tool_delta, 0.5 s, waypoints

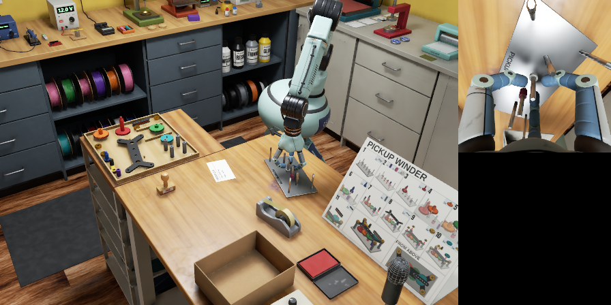R 230 992 1372, 0 100 0, 97 0 26, 25, tips 0 -21 132, 18 10 132, -18 10 132. Base. Camera 1824, 0 56 83, 100 -1 0

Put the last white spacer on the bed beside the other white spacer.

R501497439500500501500i500500500m500500500
